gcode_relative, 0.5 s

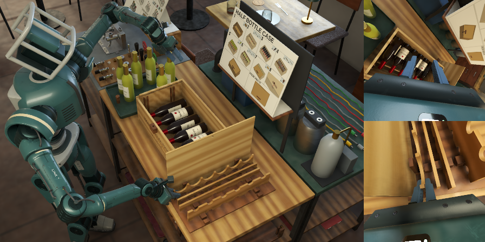R 569 -142 43, 55 42 -72, 61 -79 0, 8. L 489 352 390, 52 11 -85, 80 -42 44, 40. Base. Camera 753 -1087 1483, -12 69 -72, 99 16 0

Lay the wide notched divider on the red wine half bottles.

T1 G91 G1 X-0.3 Y-0.1 Z13.0 A0.0 B0.0 C0.0 S0.0
